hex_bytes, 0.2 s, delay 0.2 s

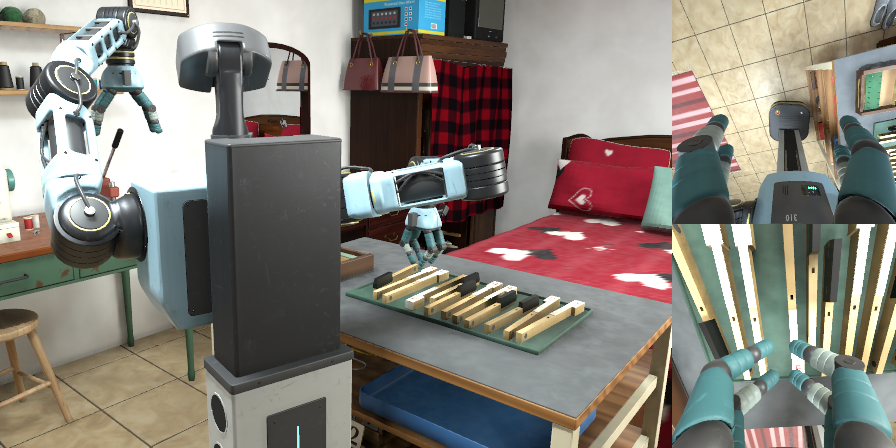R 214 413 1394, 0 100 0, 70 0 -72, 15, tips 19 -18 130, 19 13 129, -19 13 129, -19 -13 129. L -463 91 1313, 0 100 0, 83 0 56, 112, tips 19 66 131, 19 -66 131, -19 -66 131, -19 66 131. Base. Camera 520, 0 23 97, 100 0 0

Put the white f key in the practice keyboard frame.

81B8398A28078017C5EA98008117FF8008108048008108048007F0804800800800800800800000800800800800800800800800800800800800800800800
